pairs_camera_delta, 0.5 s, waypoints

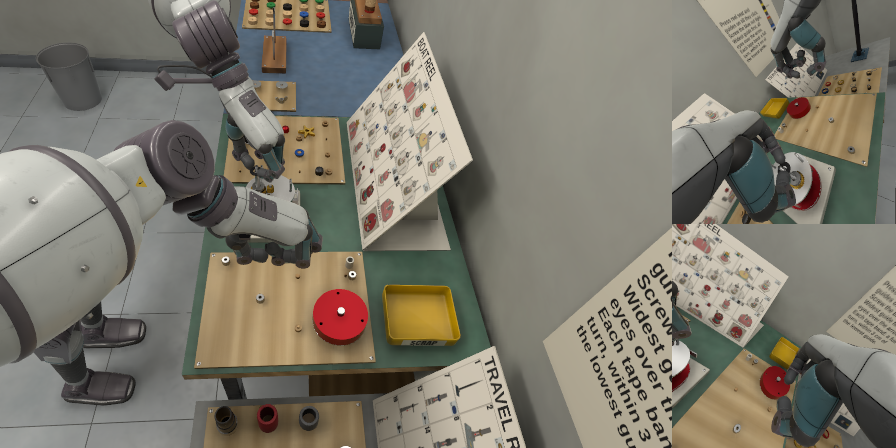R -92 58 661, -8 62 78, 99 0 10, 12, tips 24 35 133, 26 81 135, 9 54 93. L -149 -101 824, -8 62 78, -80 -51 32, 5, tips 24 -38 133, 27 -73 136, 9 -54 84. Base. Camera 728, 8 -62 -78

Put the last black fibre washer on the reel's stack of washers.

R: position x=+0 y=+0 z=+0 grip=+1 thumb thumb_x=+0 thumb_y=+0 thumb_z=+0 index index_x=+0 index_y=+0 index_z=+0 middle middle_x=+0 middle_y=+0 middle_z=+0 | L: position x=+1 y=-1 z=+2 grip=-3 thumb thumb_x=+0 thumb_y=-2 thumb_z=-1 index index_x=+0 index_y=+3 index_z=-1 middle middle_x=+0 middle_y=-1 middle_z=+0 | base forward=+0 left=+0 turn_left=+0.0
